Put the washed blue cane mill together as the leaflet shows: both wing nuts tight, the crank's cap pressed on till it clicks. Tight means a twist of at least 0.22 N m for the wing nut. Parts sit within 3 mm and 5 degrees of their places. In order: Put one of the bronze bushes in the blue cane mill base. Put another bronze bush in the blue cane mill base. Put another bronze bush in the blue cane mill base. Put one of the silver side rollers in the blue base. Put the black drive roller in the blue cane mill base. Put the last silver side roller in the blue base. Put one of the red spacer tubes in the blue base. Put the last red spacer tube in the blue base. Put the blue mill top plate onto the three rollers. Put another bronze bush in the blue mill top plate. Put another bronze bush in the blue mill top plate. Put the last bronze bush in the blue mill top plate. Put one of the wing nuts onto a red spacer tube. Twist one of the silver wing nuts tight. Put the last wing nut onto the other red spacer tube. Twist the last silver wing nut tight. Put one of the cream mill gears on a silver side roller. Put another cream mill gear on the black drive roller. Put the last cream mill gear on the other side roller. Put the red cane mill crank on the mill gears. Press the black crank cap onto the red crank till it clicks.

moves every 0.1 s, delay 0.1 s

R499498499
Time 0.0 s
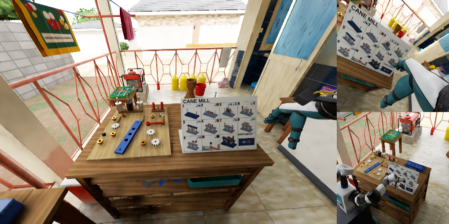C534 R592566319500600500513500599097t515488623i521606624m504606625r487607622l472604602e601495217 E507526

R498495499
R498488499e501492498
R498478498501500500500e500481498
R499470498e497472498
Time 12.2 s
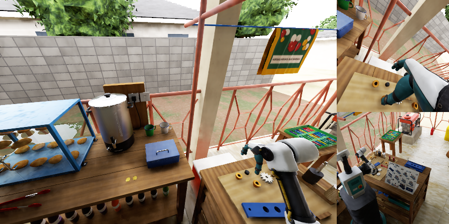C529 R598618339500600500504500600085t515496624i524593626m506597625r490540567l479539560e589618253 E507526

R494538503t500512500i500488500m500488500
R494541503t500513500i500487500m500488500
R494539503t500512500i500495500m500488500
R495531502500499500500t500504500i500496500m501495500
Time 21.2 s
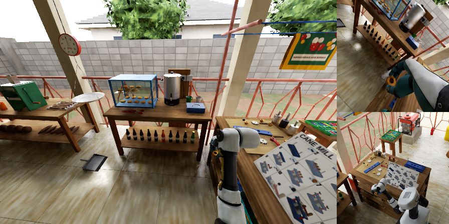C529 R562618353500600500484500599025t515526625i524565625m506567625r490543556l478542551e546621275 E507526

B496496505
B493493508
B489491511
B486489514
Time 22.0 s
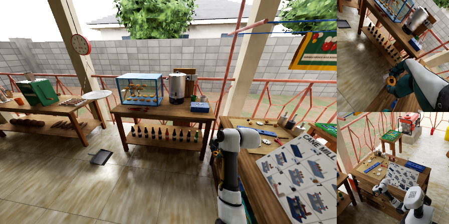C529 R562618353500600500484500599025t515526625i524565625m506567625r490543556l478542551e547621274 E507526

B475478526
B473476528
B470475531
B468473533
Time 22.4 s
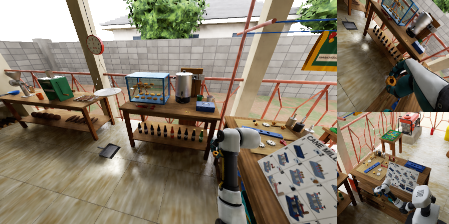C529 R562618353500600500484500599025t514526625i524565625m506567625r490543556l478542551e547621274 E507526

B467471535
B465470537
B463468539
B462466540
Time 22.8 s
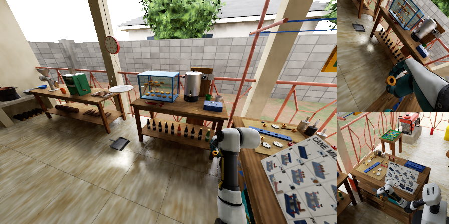C529 R562618353500600500484500599025t514526625i524565625m506567625r490543556l478542551e547620274 E507526

B461465541
B460464542
B459464543
B459464544
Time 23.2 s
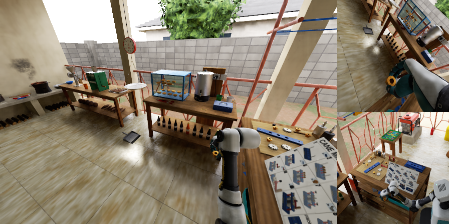C529 R562618353500600500484500599025t514526625i523565625m506567625r490543556l478542551e547621274 E507526

B458463545
B457462546
B456461546
B457462545
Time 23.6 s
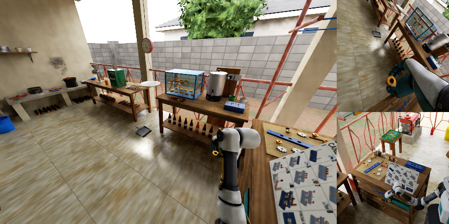C529 R562618353500600500484500599025t514526625i523565625m506567625r490543556l478542551e547620274 E507526

B457462545
B458462545
B458462545
B458463544
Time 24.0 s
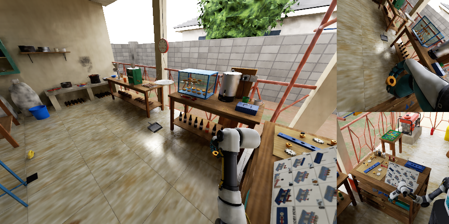C529 R562618353500600500484500599025t514526625i523565625m506567625r490543556l478542551e547620274 E507526

B459464543
B460465542
B462466540
B462467540
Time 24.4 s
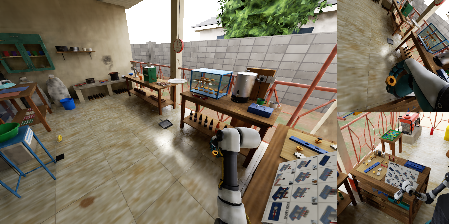C529 R562618353500600500484500599025t514526625i523565625m506567625r490543556l478542551e546620274 E507526

B464468539
B465469537
B467472534
B469473532
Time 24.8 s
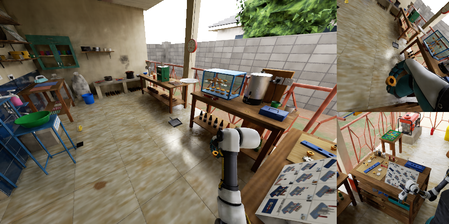C529 R562618353500600500484500599025t514526625i523565625m506567625r490543556l478542551e546620274 E507526

B471475530
B473477529
B475479526
B477480524
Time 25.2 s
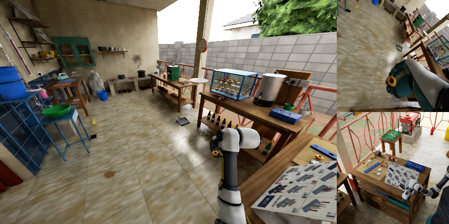C529 R561618353499600500484500599025t514526625i523565625m506567625r490543556l478542551e546620274 E507526

B480482521
B483485518
B484487516
B487490513
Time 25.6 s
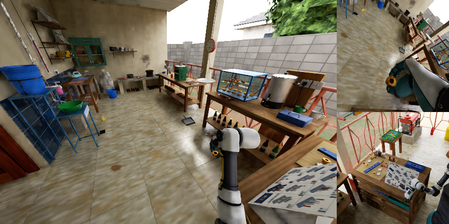C529 R561618353499600500484500599025t514526625i523565625m506567625r490543556l478542551e546620275 E507526

B490492510
B493494508
B495496505
hold
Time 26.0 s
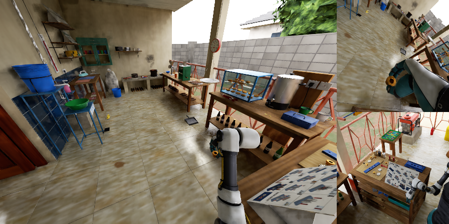C529 R561618353500600500484500599025t514526625i523565625m506567625r490543556l478542551e546620274 E507526

B497499502
B494497504
B489495507
B484494510
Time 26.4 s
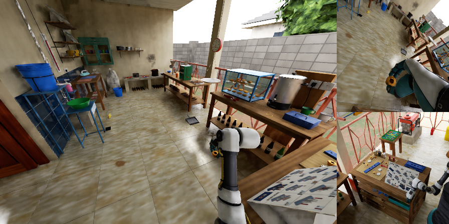C529 R562618353500600500484500599025t514526625i523565625m506567625r490543556l478542551e546620273 E507526

B478492513
B473490516
B469488519
B466487522
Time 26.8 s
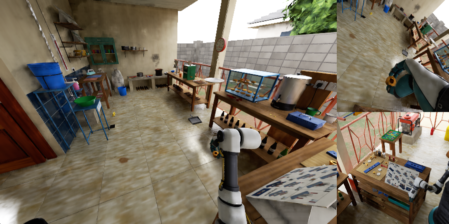C529 R562618352500600500484500599025t514526625i523565625m506567625r490543556l478542551e546621273 E507526

B462485525
B458483527
B454481529
B451480531
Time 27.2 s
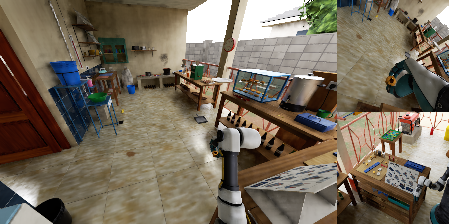C529 R562618352500600500484500599025t514526625i523565625m506567625r490543556l478542551e547621273 E507526

B448479532
Rt503516496i499492498 B445478534
B444477536
B441476538
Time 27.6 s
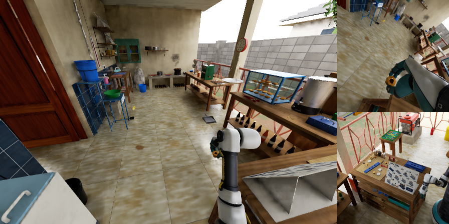C529 R562618353500600500484500599025t514526625i524565625m506567625r490543556l478542551e547621274 E507526

B439475538
B438475538
B437474540
B437474540
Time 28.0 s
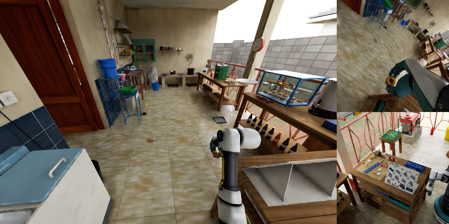C529 R562618353500600500484500599025t515526625i524566625m506567625r490543556l478542551e547620274 E507526

B436473540
B437474540
B438474540
B439475539
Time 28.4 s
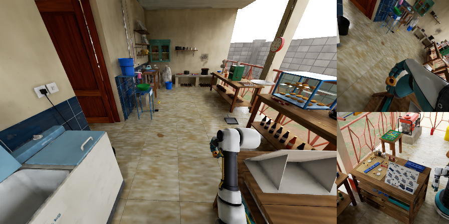C529 R562618353500600500484500599025t515526625i524566625m506567625r490543556l478542551e547620274 E507526

B440475538
B441476537
B444477535
B445478534
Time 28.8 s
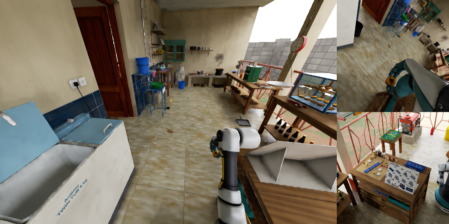C529 R562618353500600500484500599025t515526625i524566625m506567625r490543556l478542551e546620274 E507526

B448479533
Rt501516496 B451480531
B454481529
B458483526
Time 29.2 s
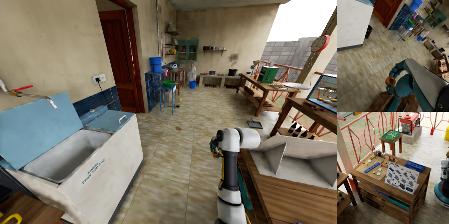C529 R562618353500600500484500599025t515526625i524566625m506567625r490543556l478542551e546620274 E507526

B462485524
B467487521
B470488519
B474490516
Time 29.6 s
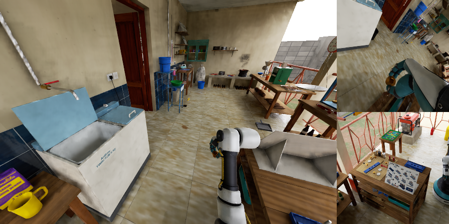C529 R562618353500600500484500599025t515526625i524566625m506567625r490543556l478542551e546620275 E507526

B479492513
B484494510
B489496507
B494498504
